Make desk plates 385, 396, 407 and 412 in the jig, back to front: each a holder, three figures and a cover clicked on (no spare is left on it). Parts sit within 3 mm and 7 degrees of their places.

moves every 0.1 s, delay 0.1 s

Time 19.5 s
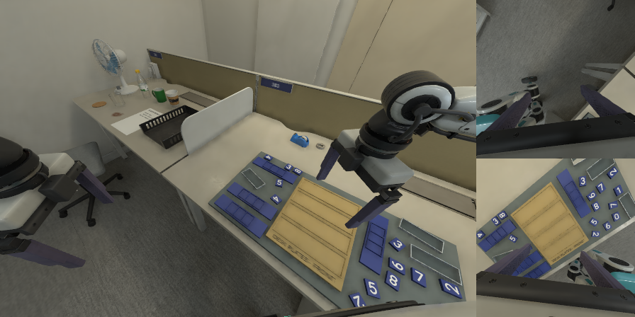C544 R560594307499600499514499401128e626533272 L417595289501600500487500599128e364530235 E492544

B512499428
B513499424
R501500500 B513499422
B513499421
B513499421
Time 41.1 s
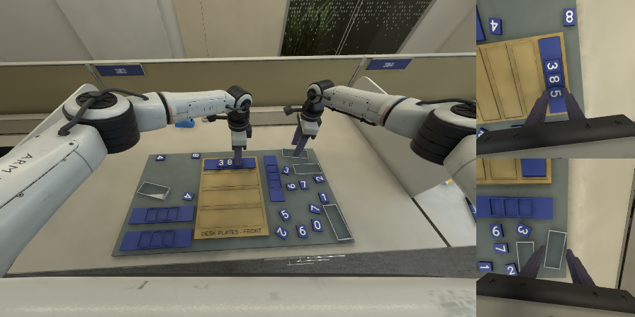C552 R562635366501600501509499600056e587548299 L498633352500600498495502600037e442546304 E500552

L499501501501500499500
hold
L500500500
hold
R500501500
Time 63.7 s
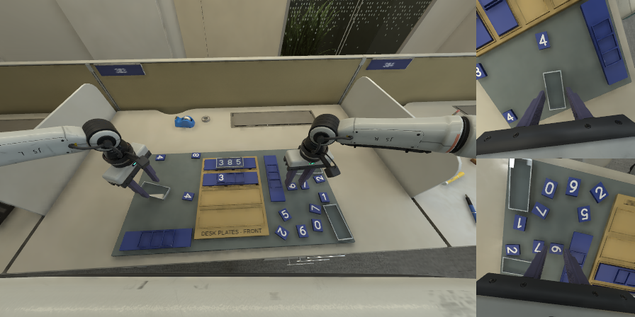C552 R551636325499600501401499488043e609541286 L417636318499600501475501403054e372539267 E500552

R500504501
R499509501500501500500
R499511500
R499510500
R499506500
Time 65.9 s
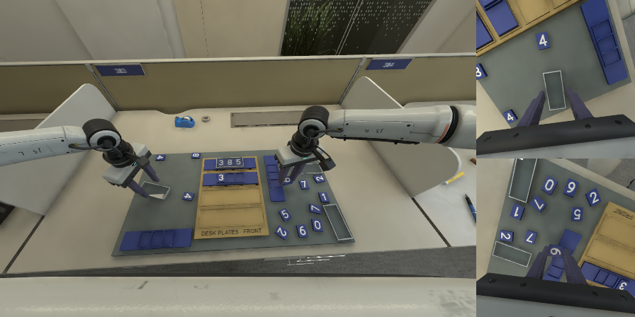C552 R540630326499600501406499465038e602538291 L417636318499600501475501403054e371539267 E500552

R438497507500455500500
R437496509500454501500
R438499507500454501500
R441504504501456501500
R452508503501465501500
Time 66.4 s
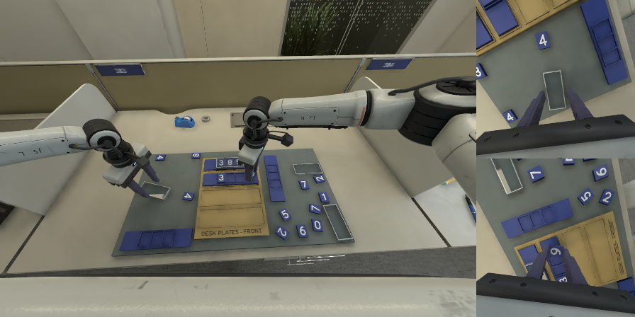C552 R507628330499600499466498406038e574540303 L417636318499600501475500403054e372539267 E500552

R467510504501476501500
R482508504501487501500
R493505503500495500500
R499502502500499500500
hold
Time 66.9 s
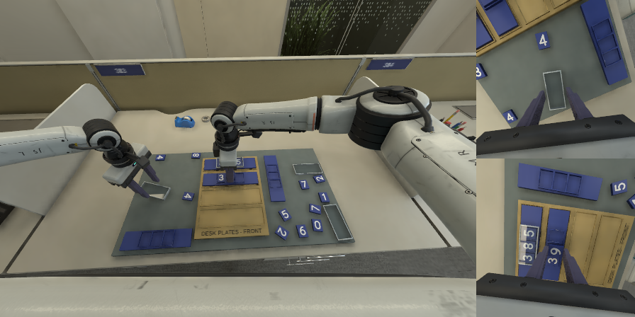C552 R490632331499600499506499400038e558544305 L418636318499600501475501403054e372539267 E500552

hold
R500500500
R500501500
R499505501
R498508502
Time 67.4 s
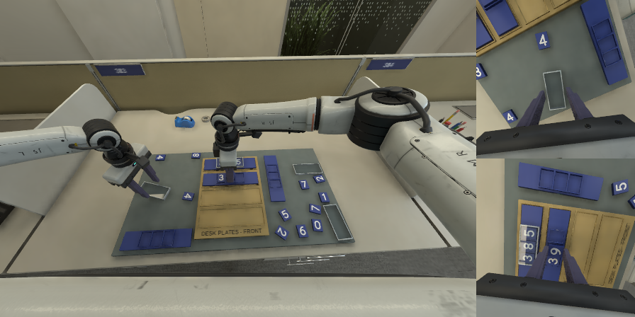C552 R490632331499600499505499400038e558544305 L418636318499600501475501403054e372539267 E500552

R498509501
R499508501
R500506501
R500503501500500500514
R500503501500500500512
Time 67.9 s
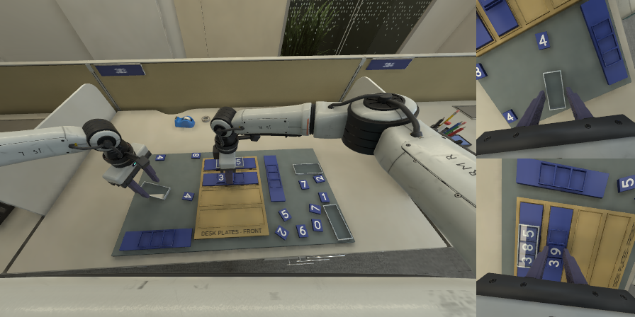C552 R490636332499600499505499400038e556547304 L417636318499600501475501403054e372539267 E500552

hold
hold
hold
hold
R500499499
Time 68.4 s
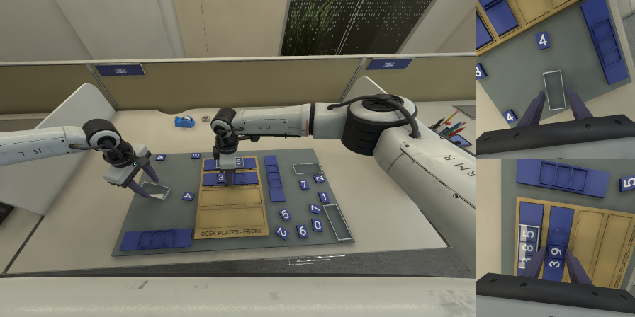C552 R490637332499600499505499400050e556547304 L417636318499600501475500403054e372539267 E500552

R500498499
R500496500
R501491499
R504487496500500500495
R514487488
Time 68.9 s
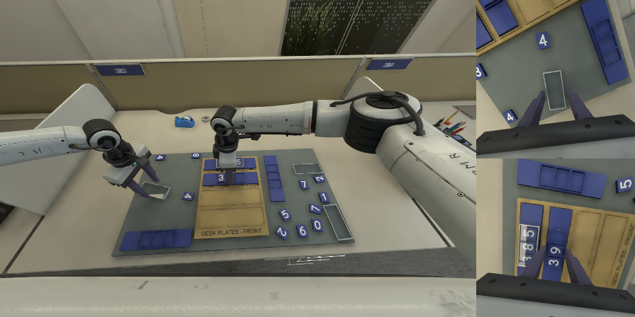C552 R490634332499600499505499400050e557546304 L418636318499600501475501403054e372539267 E500552

R526490479
R536495471500499500505e541487497
R542499465
R544501462
R544503461499499500500
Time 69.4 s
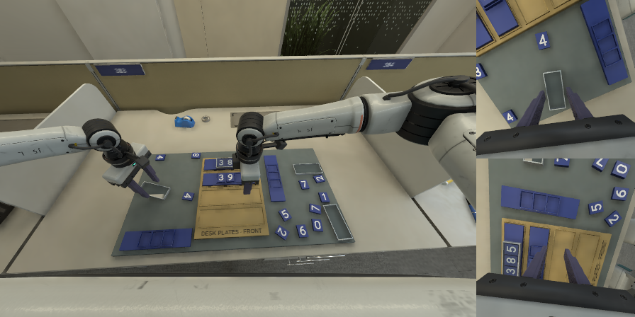C552 R507630317498600500506500400045e575540303 L418636318499600501475501403054e372539267 E500552

R545503464
R545501467
R546499468
R547499469499499499500
R545502469e540496469
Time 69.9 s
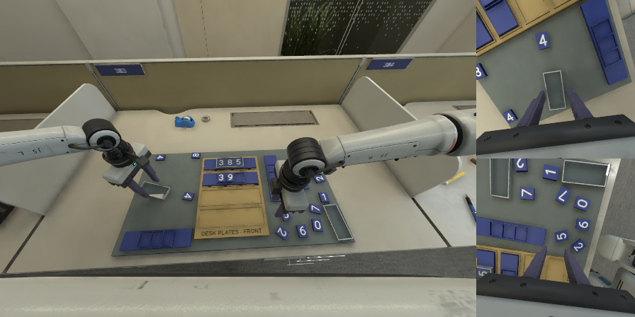C552 R532630298498600500507500400045e601538292 L418636318499600501475501403054e372539267 E500552

R540507469499499499500e534498469
R531511475
R522513482
R512510491
R505506497
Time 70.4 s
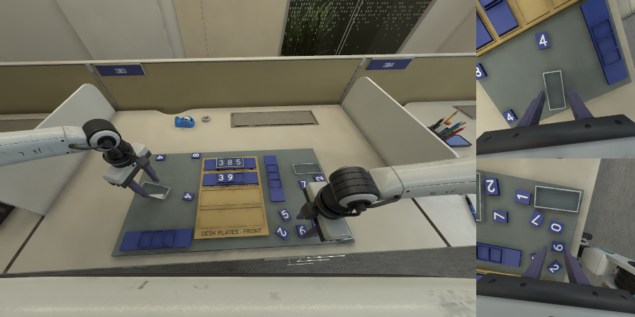C552 R550635285498600500509500400045e619538277 L417636318499600501475501403054e372539267 E500552

hold
hold
hold
R499505500
R499510499
R500511498
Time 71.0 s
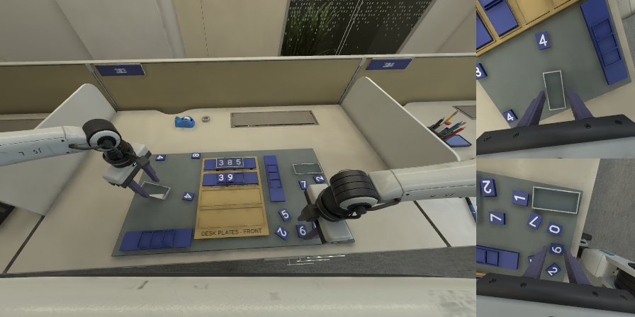C552 R550637285499600499509499400045e619540276 L417636318499600501475501403054e372539267 E500552

R501509498
R500506499
R499503500500500500489
hold
hold
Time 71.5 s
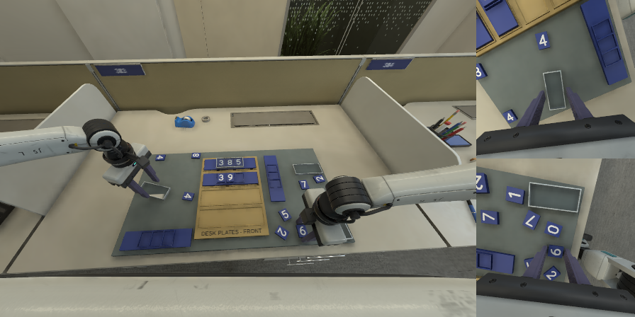C552 R550641284499600499509499400045e618542277 L417636318499600501475501403054e372539267 E500552

hold
hold
hold
hold
R500497500
R500492501
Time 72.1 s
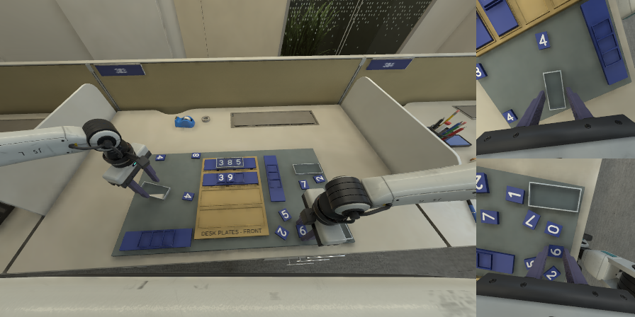C552 R550641284499600499509499400038e618542277 L418636318499600501475501403054e372539267 E500552

R499483502
R496475503
R485475512
R474479523e476487526 Le500500500
R464487534500501500500e466489534
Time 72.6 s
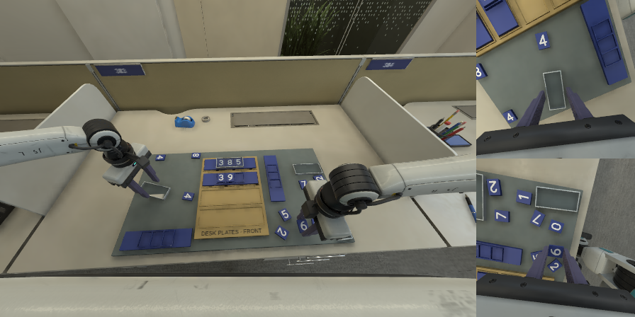C552 R547632287499600500509500400038e617538278 L417636318499600501475501403054e371539267 E500552

R458495540
R456500542
R455502543
R453503543501501501500
R452503541
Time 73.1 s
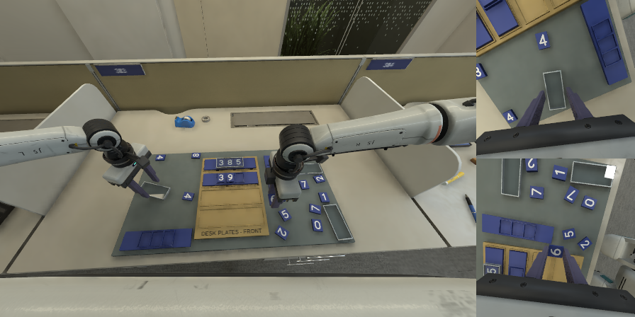C552 R524628308499600499508499400038e594536296 L417636318499600501475501403054e372539267 E500552

R455503540
R459504538
R468505531501501501500
R479507522
R490507513
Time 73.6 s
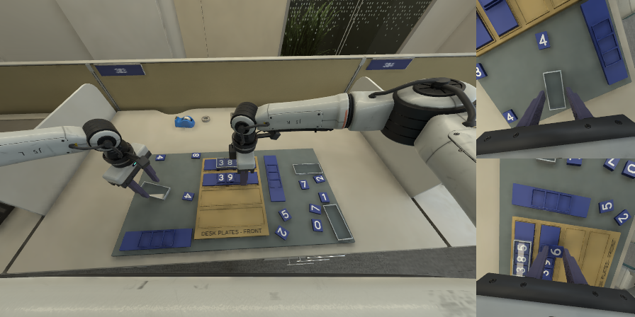C552 R501630328499600498506498400038e569541304 L418636318499600501475501403054e372539267 E500552

R498505506501500500500
hold
hold
hold
R501504501 L499506501
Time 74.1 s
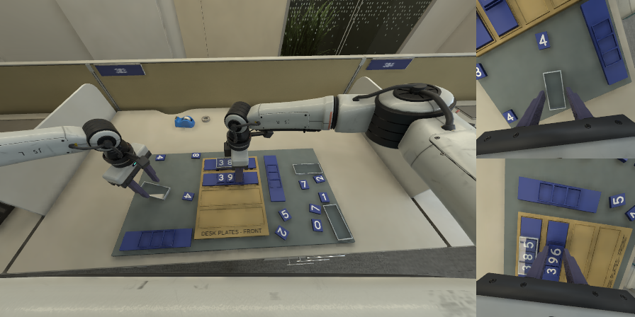C552 R498632332498600499506499400038e565543304 L418636318499600501475501403054e372539267 E500552

R502507502 L498511501
R501509501 L498513501
R500509500 L499511502
R500507501 L500508502
R501504502500500500514 L500504501500500500484
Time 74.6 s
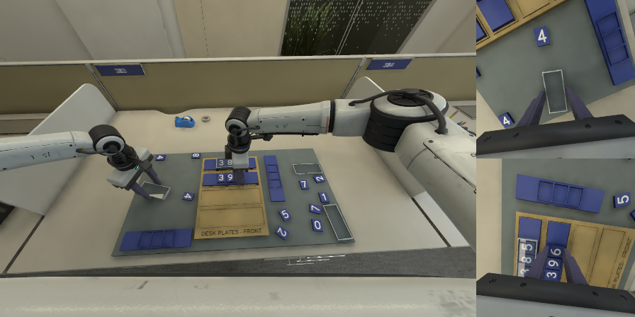C552 R499636332499600499506499400038e565545304 L417642319499600501475500403054e372541268 E500552

R501503501500500500512 L499502500
hold
L500500500
hold
hold
L500499500
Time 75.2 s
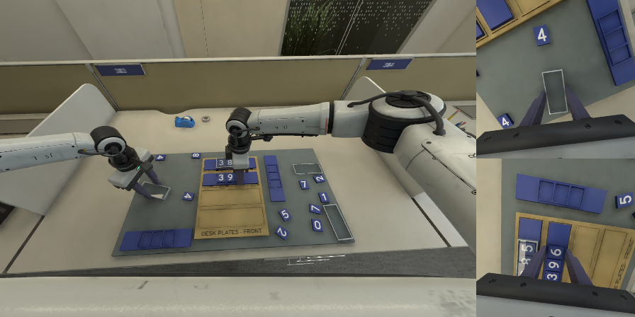C552 R499637333499600499506499400050e565546304 L417642319499600501475500403048e373541269 E500552

R500499500 L500496500
R500496499 L501492500
R502491500500498500500 L503484500
R505487501500494500500 L507476500500499500500
R513487501500484500500 L521475502500497500500e506490510
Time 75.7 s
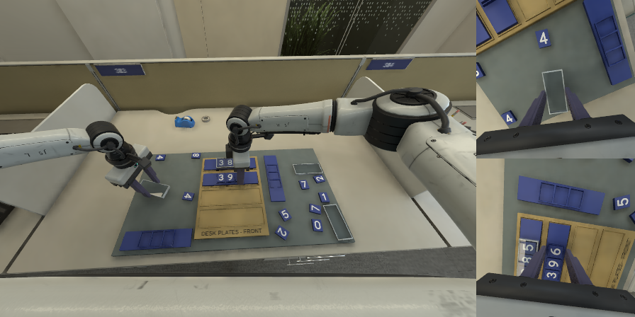C552 R500634333499600499508499400050e566544304 L418637319499600501475501403048e372540268 E500552

R522488502500472500500 L537479504499496500500e515490523
R532494504500462500500 L551487508499494500500
R537498505500456500500 L559494511500493500500
R537500505500453500500 L561498511500493500500
R535500504500452499500e524494493 L562499509500493500500
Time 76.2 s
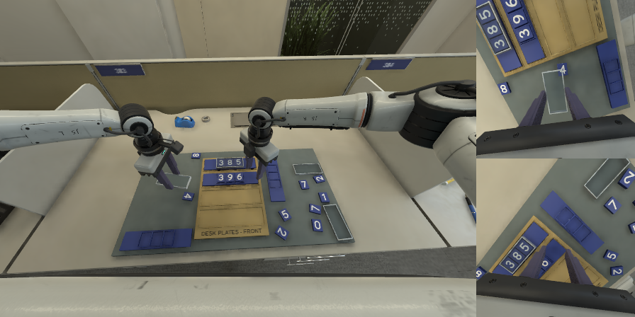C552 R515630334499600499567500426050e578541302 L443629323498600500486500401048e382537281 E500552

R534503503499452499500 L563501509500493499500
R534506504499455500500 L563503511501493499500e550503530
R528510503500464500500 L562504511501493499500
R520511502500475499500 L558504510501493500500
R511508501500486499500e502500499 L547506508501494499500
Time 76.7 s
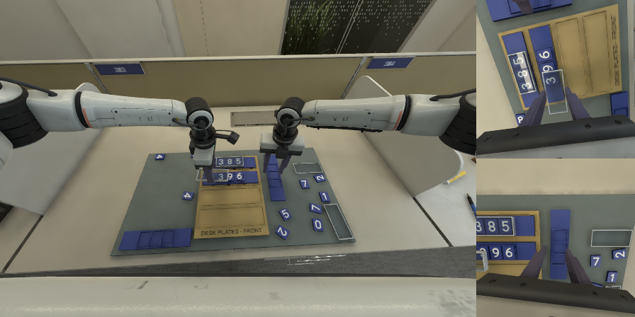C552 R532632336500600499600500496050e591540297 L477629328498600500500500400048e409538299 E500552

R504505501 L534508506501496499500
R501502501500499500500 L519507503
L506504501
R499500500
hold
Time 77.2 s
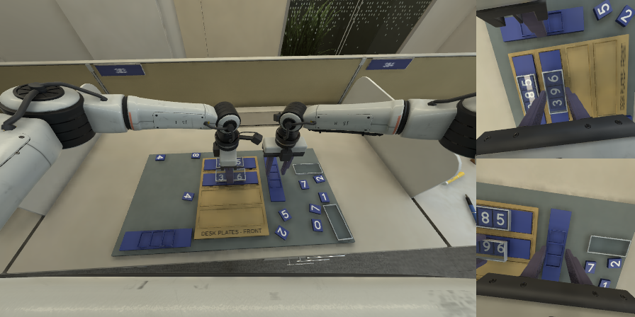C552 R534635336501600498600499505050e592541297 L490633330499600501505501400048e424542303 E500552

L500500500
hold
L500501500
L500505500500499500500
L500508501
L499508501
L499507501
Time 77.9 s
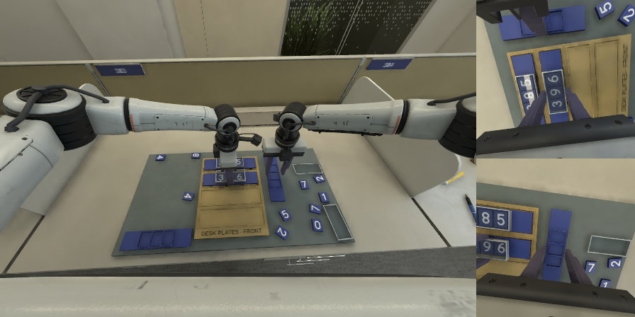C552 R534635336501600498600499504050e592541297 L490635330499600500505500400048e425544303 E500552

L500506501
L500505501
L500505501500500500500
L501505501
L501506501
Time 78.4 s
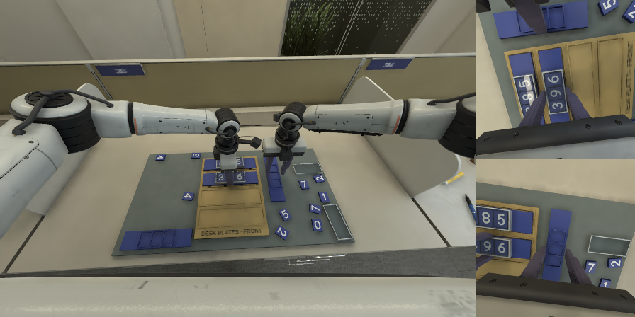C552 R534635336501600498600499504050e592541297 L490638331499600500505500400048e425545303 E500552

L501507501
hold
L501506501
L500504501
L500501501
L500500501
L501498502
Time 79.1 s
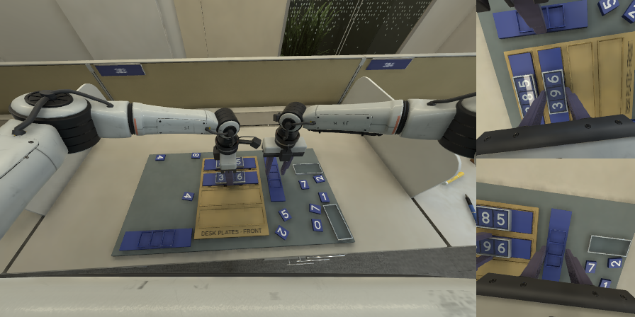C552 R534635336501600498600499504050e592541297 L490638331499600500505500400048e425545303 E500552

hold
hold
hold
L500497501
L500496501
hold
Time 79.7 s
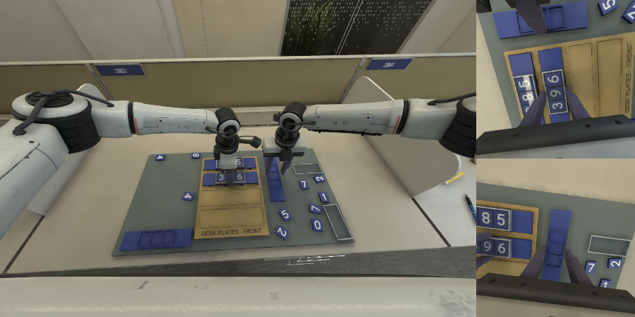C552 R534635336501600498600499504050e592541297 L490637331499600500505500400048e425545303 E500552

hold
hold
R500504499 L501500499
R499509499
R499510500 L500502498
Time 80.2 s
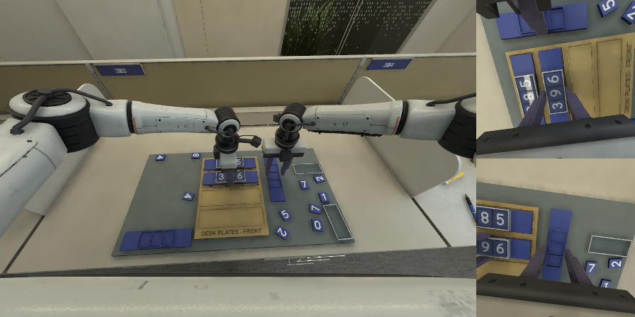C552 R534637336501600498600499504050e592541297 L490637331499600500505500400048e425545303 E500552

R500509500 L499504499
R500507499
R501504500500500500488 L500501500500500501514
R501502500 L501500500500500500506
hold
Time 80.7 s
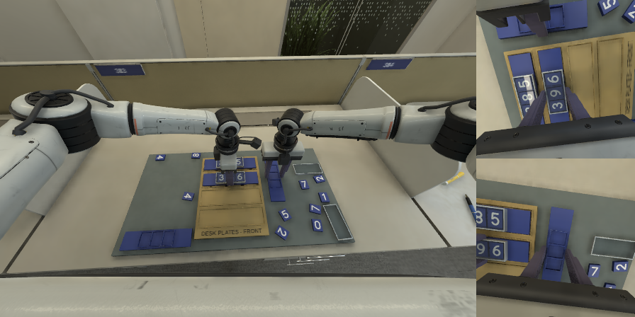C552 R534640336501600498600499504050e591544297 L490638330499600500505501400048e425545303 E500552

hold
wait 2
R500499500500500500493
R500497501500500500504 L500499500
R500492501500501500500 L500496500
R498484500500502500500 L498491501500501500500
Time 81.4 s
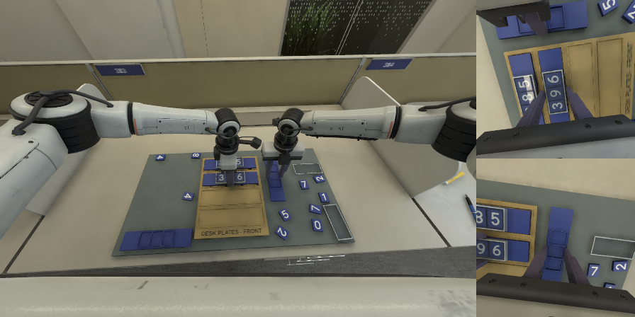C552 R534640336501600498600499504044e591544297 L490637330499600500505500400054e425545303 E500552

R495477497500505500500 L494487502500504500490
R484477492500516500500 L481486507500511500500
R473483486500528500500 L466488513500519500500
R462490480500538500500 L454494517499526500500
R456495477500544500500 L448499520499530500500
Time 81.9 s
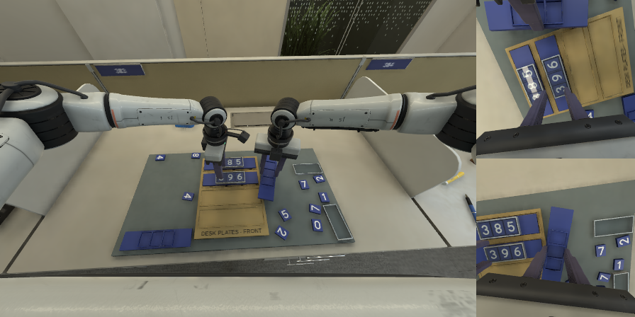C552 R525630332500600499596499472044e590539298 L479631335499600501483500401044e418541302 E500552

R455498476500547500500e468500511 L444500521500532500500
R456500476500548500500e466500510 L442499521501533500500
R457501477500547501500 L442498520500533500500
R458503478500545501500 L442498519500533501500e477496487
R467505482500536501500 L442499520501533501500
